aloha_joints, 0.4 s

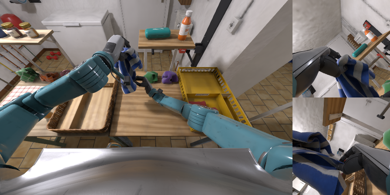R joints 45 1 -78 33 33 52 119, 526 86 208, -5 94 34, 100 5 0, 0, tips 15 42 123, 17 56 124, 2 47 125. L joints 53 36 -58 136 -5 -80 62, 494 89 412, 69 -14 -71, -69 14 -71, 2, tips 20 -43 122, 25 -61 126, 4 -59 126. Torso joints 418. Base. Head 0 57. Camera 105 0 661, 54 0 -84, 0 -100 0
[0.922, 0.632, -1.006, 2.378, -0.091, -1.394, 1.081, 0.02, 0.020, -0.043, 0.122, 0.025, -0.061, 0.126, 0.004, -0.059, 0.126, 0.783, 0.019, -1.368, 0.582, 0.579, 0.905, 2.070, 0.00, 0.015, 0.042, 0.123, 0.017, 0.056, 0.124, 0.002, 0.047, 0.125, 0.418, 0.000, 0.000, 0.000, 0.001, 1.000]

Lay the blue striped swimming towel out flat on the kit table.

[0.919, 0.633, -1.008, 2.378, -0.096, -1.392, 1.081, 0.00, 0.019, -0.066, 0.111, 0.020, -0.039, 0.116, 0.005, -0.050, 0.120, 0.771, 0.126, -1.349, 0.775, 0.589, 0.789, 2.009, 0.00, 0.019, 0.070, 0.109, 0.020, 0.037, 0.116, 0.005, 0.038, 0.119, 0.418, 0.000, 0.000, 0.000, 0.001, 1.000]
